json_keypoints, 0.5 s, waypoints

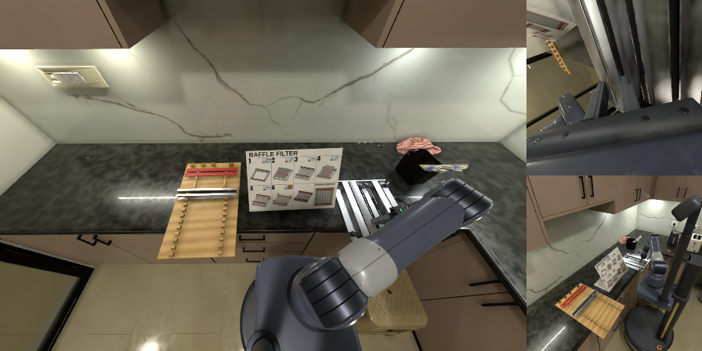R 341 -345 44, -3 81 -59, 2 -59 -81, 21. Base. Head 0 52. Camera 16 152 787, 62 0 -78, 0 -100 0
{"arm": {"points": [344.5, -442.0, 114.3, 340.7, -333.0, 60.3, 341.7, -357.2, 27.0]}, "base": [0.0, 0.0, 0.000], "head": [0.000, 0.899]}

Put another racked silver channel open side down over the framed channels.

{"arm": {"points": [346.1, -446.0, 156.0, 336.8, -346.6, 86.2, 337.5, -375.5, 57.1]}, "base": [0.2, 0.0, 0.000], "head": [-0.001, 0.898]}
